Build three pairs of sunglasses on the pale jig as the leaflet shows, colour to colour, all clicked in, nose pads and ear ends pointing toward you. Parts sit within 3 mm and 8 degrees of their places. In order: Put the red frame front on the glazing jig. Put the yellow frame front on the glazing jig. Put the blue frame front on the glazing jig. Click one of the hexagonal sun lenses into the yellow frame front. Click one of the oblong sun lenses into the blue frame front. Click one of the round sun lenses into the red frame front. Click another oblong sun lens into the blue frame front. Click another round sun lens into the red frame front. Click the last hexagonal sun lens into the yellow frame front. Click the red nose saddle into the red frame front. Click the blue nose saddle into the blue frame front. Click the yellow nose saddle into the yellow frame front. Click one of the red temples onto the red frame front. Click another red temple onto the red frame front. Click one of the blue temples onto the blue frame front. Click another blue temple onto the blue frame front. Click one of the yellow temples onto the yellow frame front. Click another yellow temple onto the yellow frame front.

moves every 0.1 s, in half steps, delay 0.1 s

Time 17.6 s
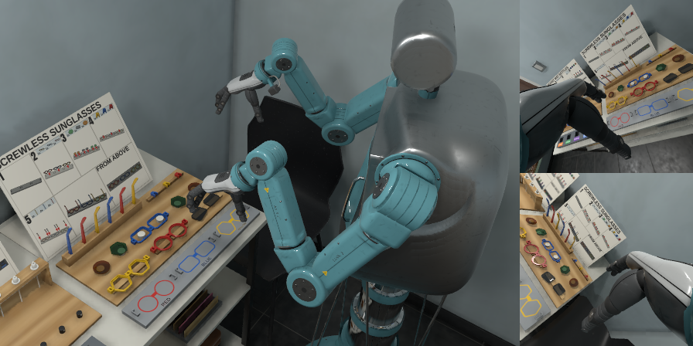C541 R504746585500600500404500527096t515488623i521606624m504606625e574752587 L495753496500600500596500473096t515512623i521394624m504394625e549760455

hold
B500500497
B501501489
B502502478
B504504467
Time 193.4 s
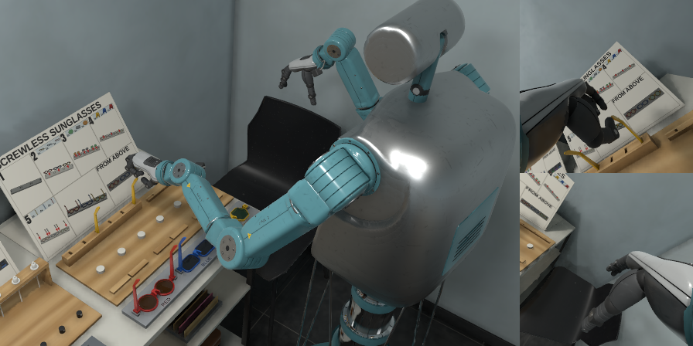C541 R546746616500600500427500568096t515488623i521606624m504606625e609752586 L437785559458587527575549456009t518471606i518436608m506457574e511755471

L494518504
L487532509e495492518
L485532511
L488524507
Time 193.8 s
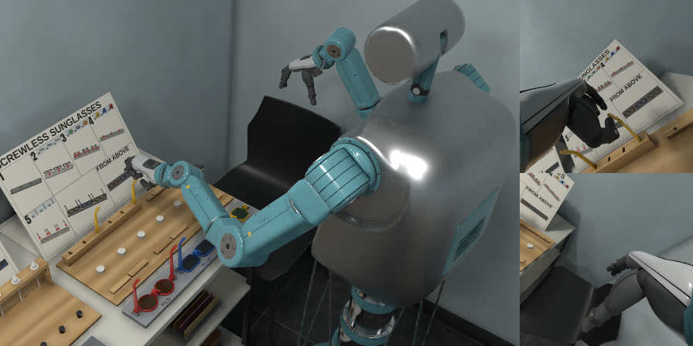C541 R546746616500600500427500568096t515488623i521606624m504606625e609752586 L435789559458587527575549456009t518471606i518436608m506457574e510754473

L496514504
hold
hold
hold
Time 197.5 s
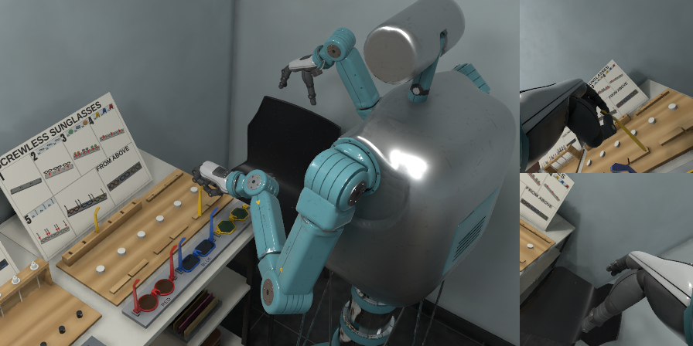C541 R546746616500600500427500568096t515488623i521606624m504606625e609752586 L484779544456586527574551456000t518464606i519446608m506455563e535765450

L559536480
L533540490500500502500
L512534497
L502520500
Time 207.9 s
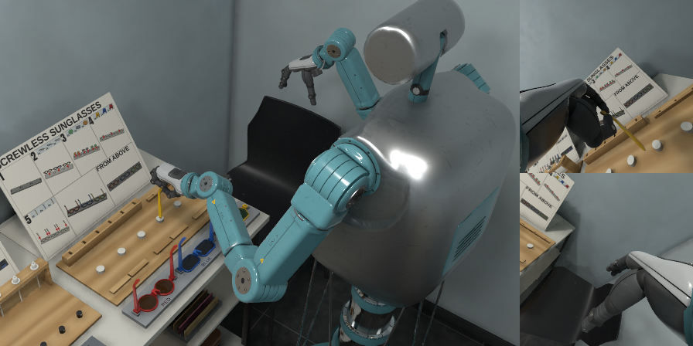C541 R546746616500600500427500568096t515488623i521606624m504606625e609752586 L454783546458586527574550455000t518464606i519446607m507455562e520761454

L599504538
L599502538e539512520
L597502538e521506517
L597502538e507502520
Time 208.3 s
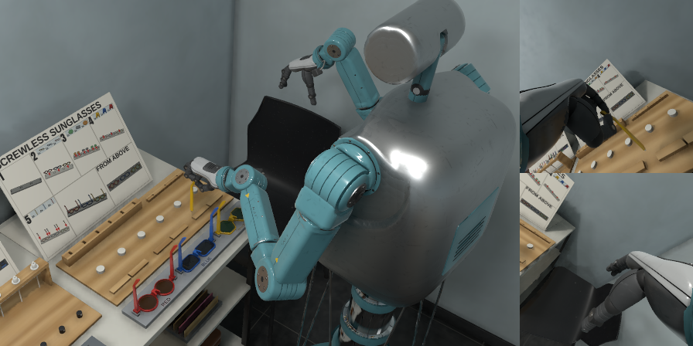C541 R546746616500600500427500568096t515488623i521606624m504606625e609752586 L477783555457586527574551455000t518464606i519446607m507455562e531765459

L599504538e497500524
L597502538e494496530
L594504536e514500535
L588504535e536504536
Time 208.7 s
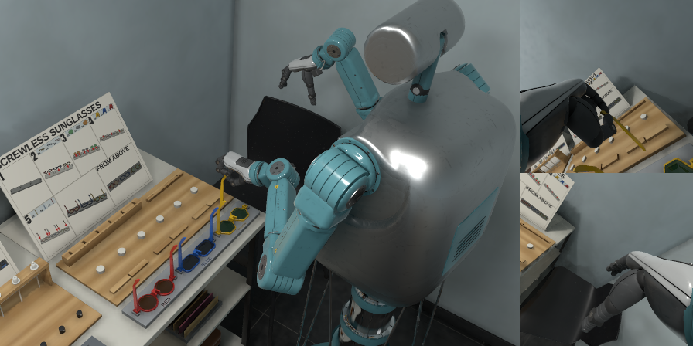C541 R546746616500600500427500568096t515488623i521606624m504606625e609752586 L498784563457586528574551456000t518464606i519446607m507455562e532765464

L578508529
L551514521
L527520510
L510514503502502500500
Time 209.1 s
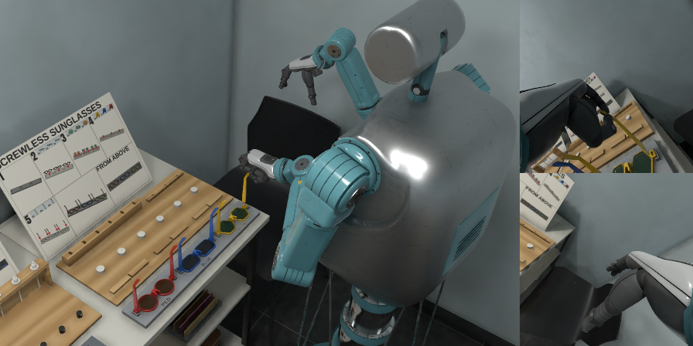C541 R546746616500600500427500568096t515488623i521606624m504606625e609752586 L512786568458586527574550456000t518464606i519446607m507455562e540766471

hold
hold
hold
L498502502500496500500
L498504502500492500500
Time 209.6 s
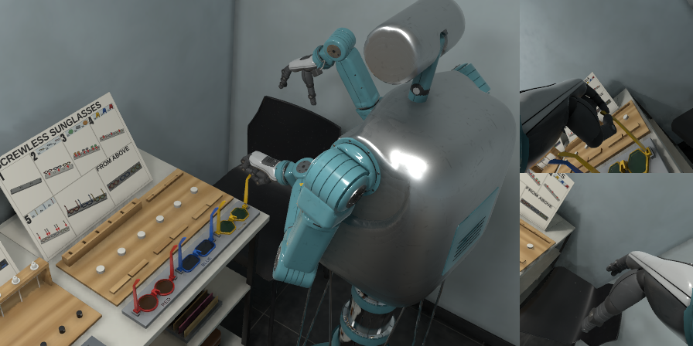C541 R546746616500600500427500568096t515488623i521606624m504606625e609752586 L513787568458586528574551455000t518464606i519446607m507455562e541766471

L500506502500492500500
L500506500
L500506500
L500508500
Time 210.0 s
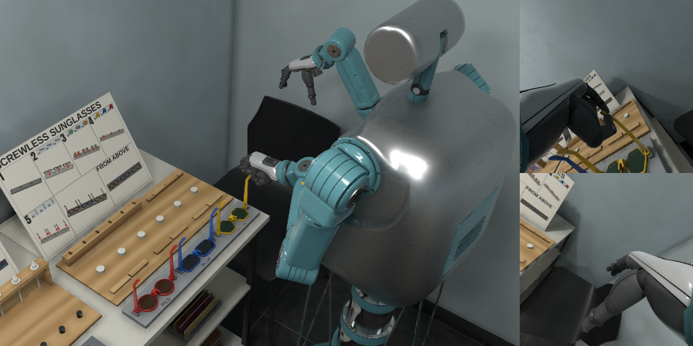C541 R546746616500600500427500568096t515488623i521606624m504606625e609752586 L513788569457586526576551459000t518464606i519446607m507455562e542766473

hold
hold
hold
hold
L500502500
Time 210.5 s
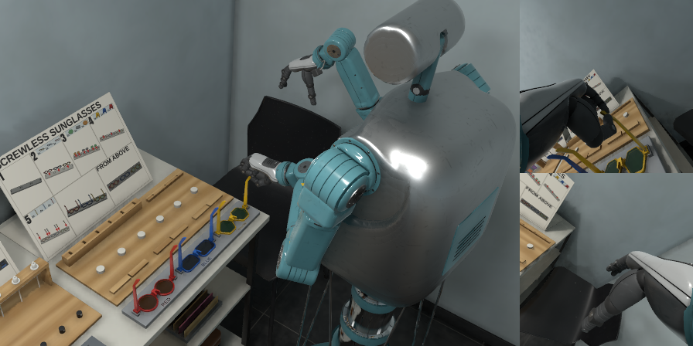C541 R546746616500600500427500568096t515488623i521606624m504606625e609752586 L513789569457586526576551459000t518464606i519446607m507455562e542766473

L500506500
L500506500
L500506500
L500506498
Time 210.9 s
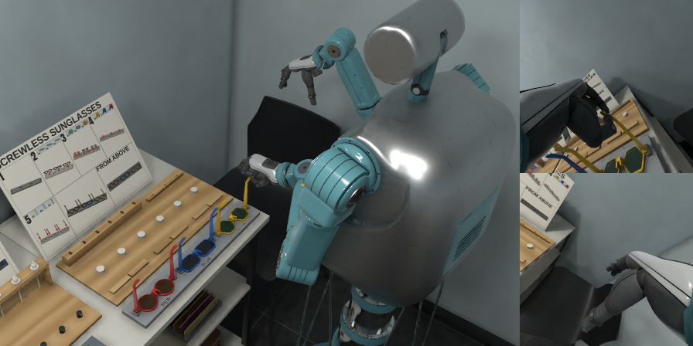C541 R546746616500600500427500568096t515488623i521606624m504606625e609752586 L513790569457586527576551459000t518464606i519446607m507455562e542766473

L500506498
hold
hold
Le484498503
Le460494508
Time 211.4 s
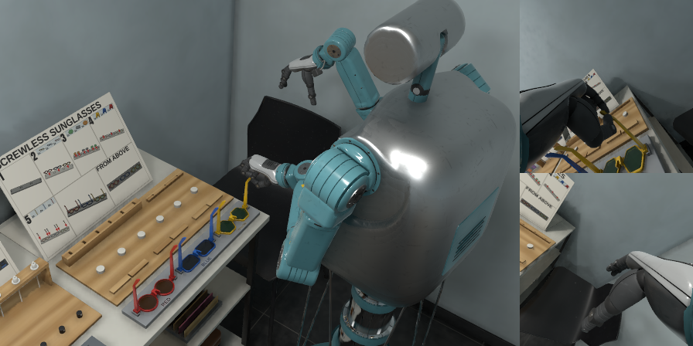C541 R546746616500600500427500568096t515488623i521606624m504606625e609752586 L513791568457586527576551459000t518464605i519446607m507455562e542766472

L498504500e447488511
Le445484513
Lt500499499i500502499e455486513
L500502500t500500501i500501500
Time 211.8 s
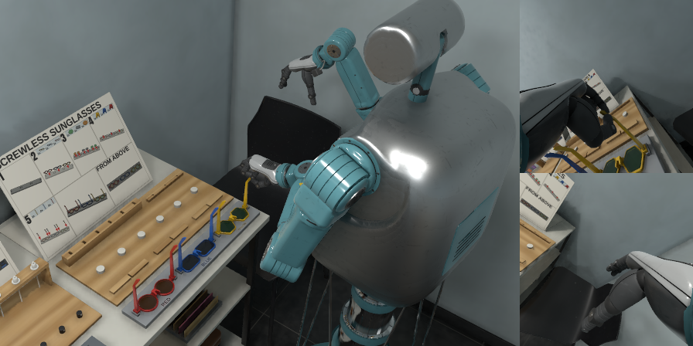C541 R546746616500600500427500568096t515488623i521606624m504606625e609752586 L513791569456586527576551459000t518464605i519446607m507455562e533764474

Lt500501500i500499500e484494505
L500500500t500502500i500498500
Lt500503500i500498500
Lt500503501i500497500
